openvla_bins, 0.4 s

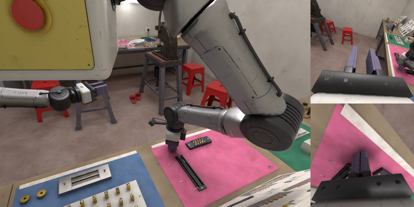R 75 184 747, -3 86 51, 25 -49 84, 1. L -230 -69 761, 77 -30 56, 64 41 -65, 24. Base. Camera 554, 3 -86 -51

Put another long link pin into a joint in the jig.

140 112 125 125 164 149 0 128 128 128 128 128 128 64 128 128 128
